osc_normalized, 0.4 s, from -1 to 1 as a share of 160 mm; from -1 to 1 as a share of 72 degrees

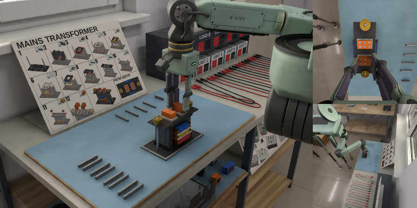R 562 -172 130, 0 0 -100, 99 -14 0, 33. Base. Camera 171 516 512, 50 -74 -44, -83 -56 0

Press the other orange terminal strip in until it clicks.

[-0.005, -0.003, 0.011, 0.000, 0.000, 0.000, 1.00, 0.000, 0.000, 0.000]
